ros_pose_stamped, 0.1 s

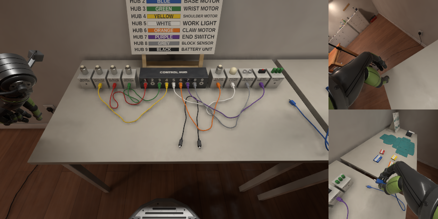R 496 -577 218, 41 5 -91, 12 -99 0, 5, tips 14 36 124, 24 56 126, 6 56 125, -10 42 56, -22 42 51. L 384 426 145, 3 0 -100, -1 -100 0, 23, tips 15 -28 124, 23 -65 125, 6 -66 125, -10 -40 66, -22 -40 59. Base. Head 0 52. Camera 96 -1 552, 62 0 -79, 0 -100 0
right_pose: {position: {x: 0.4956, y: -0.5775, z: 0.2179}, orientation: {x: -0.976, y: -0.059, z: -0.209, w: 0.012}}
right_gripper: {position: 0.0055}
right_thumb: {thumb_x: 0.0141, thumb_y: 0.0355, thumb_z: 0.1243}
right_index: {index_x: 0.0243, index_y: 0.0559, index_z: 0.1260}
right_middle: {middle_x: 0.0062, middle_y: 0.0561, middle_z: 0.1248}
right_ring: {ring_x: -0.0104, ring_y: 0.0424, ring_z: 0.0560}
right_little: {little_x: -0.0221, little_y: 0.0423, little_z: 0.0508}
left_pose: {position: {x: 0.3836, y: 0.4261, z: 0.1451}, orientation: {x: 1.000, y: -0.006, z: 0.017, w: 0.002}}
left_gripper: {position: 0.0229}
left_thumb: {thumb_x: 0.0153, thumb_y: -0.0276, thumb_z: 0.1243}
left_index: {index_x: 0.0235, index_y: -0.0655, index_z: 0.1253}
left_middle: {middle_x: 0.0063, middle_y: -0.0655, middle_z: 0.1252}
left_ring: {ring_x: -0.0098, ring_y: -0.0400, ring_z: 0.0663}
left_little: {little_x: -0.0217, little_y: -0.0396, little_z: 0.0590}
base: {forward: 0.0000, left: 0.0000, turn_left: 0.000}
head: {pan: 0.000, tilt: 0.906}

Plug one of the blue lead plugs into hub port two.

right_pose: {position: {x: 0.4886, y: -0.5831, z: 0.2676}, orientation: {x: -0.960, y: -0.037, z: -0.277, w: 0.012}}
right_gripper: {position: 0.0000}
right_thumb: {thumb_x: 0.0187, thumb_y: 0.0636, thumb_z: 0.1118}
right_index: {index_x: 0.0203, index_y: 0.0393, index_z: 0.1190}
right_middle: {middle_x: 0.0053, middle_y: 0.0438, middle_z: 0.1182}
right_ring: {ring_x: -0.0106, ring_y: 0.0426, ring_z: 0.0559}
right_little: {little_x: -0.0217, little_y: 0.0423, little_z: 0.0507}
left_pose: {position: {x: 0.3835, y: 0.4262, z: 0.1451}, orientation: {x: 1.000, y: -0.006, z: 0.017, w: 0.003}}
left_gripper: {position: 0.0227}
left_thumb: {thumb_x: 0.0157, thumb_y: -0.0270, thumb_z: 0.1245}
left_index: {index_x: 0.0235, index_y: -0.0658, index_z: 0.1252}
left_middle: {middle_x: 0.0063, middle_y: -0.0654, middle_z: 0.1252}
left_little: {little_x: -0.0214, little_y: -0.0397, little_z: 0.0586}
